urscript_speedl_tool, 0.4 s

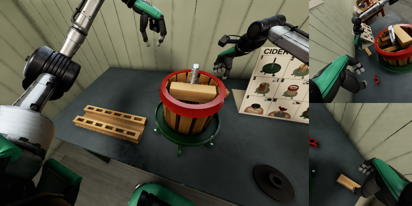R 298 309 455, 2 100 -9, -6 9 99, 56, tips 15 11 125, 21 82 126, 4 82 125, -13 83 122, -27 85 109. L -13 148 474, 0 100 0, -100 0 -3, 26, tips 14 -22 124, 24 -62 125, 7 -62 125, -10 -42 56, -21 -41 51. Base. Camera 470, -6 73 68, 100 9 0

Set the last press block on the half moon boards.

speedl(in_tool([0.014, 0.007, 0.132, 0.00, 0.00, 0.00]), a=5) # right
rq_move(105) # right
set_thumb([0.000, 0.000, 0.000]) # right
set_index([0.000, 0.000, 0.000]) # right
set_middle([0.000, 0.000, 0.000]) # right
set_ring([0.000, 0.000, 0.000]) # right
set_little([0.000, 0.000, 0.000]) # right
speedl(in_tool([0.000, 0.000, 0.000, 0.00, 0.00, 0.00]), a=5) # left
rq_move(186) # left
set_thumb([0.000, 0.000, 0.000]) # left
set_index([0.000, 0.000, 0.000]) # left
set_middle([0.000, 0.000, 0.000]) # left
set_ring([0.000, 0.000, 0.000]) # left
set_little([0.000, 0.000, 0.000]) # left
set_base([0.000, 0.000, 0.000])
